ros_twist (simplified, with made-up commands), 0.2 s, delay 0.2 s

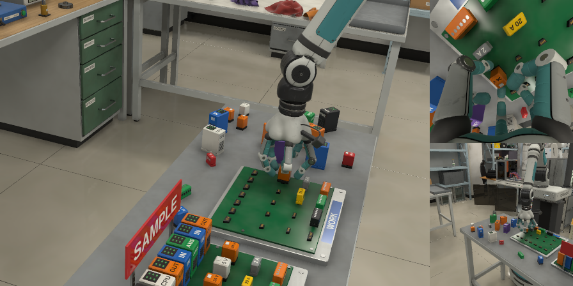R 472 181 40, 0 2 -100, 100 -3 0, 41, tips 0 -37 146, 26 -8 109, 14 19 146, -14 19 146, -25 -8 108. Base. Camera 300 1332 685, 25 -85 -46, -94 -32 8

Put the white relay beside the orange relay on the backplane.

twist: {linear: {x: 0.046, y: -0.131, z: 0.119}, angular: {x: 0.00, y: 0.00, z: 0.50}}
gripper: {position: 0.041}
thumb: {thumb_x: 0.000, thumb_y: 0.000, thumb_z: 0.000}
index: {index_x: 0.000, index_y: 0.000, index_z: 0.000}
middle: {middle_x: 0.000, middle_y: 0.000, middle_z: 0.000}
ring: {ring_x: 0.000, ring_y: 0.000, ring_z: 0.000}
little: {little_x: 0.000, little_y: 0.000, little_z: 0.000}
cmd_vel: {linear: {x: 0.000, y: 0.000}, angular: {z: 0.00}}
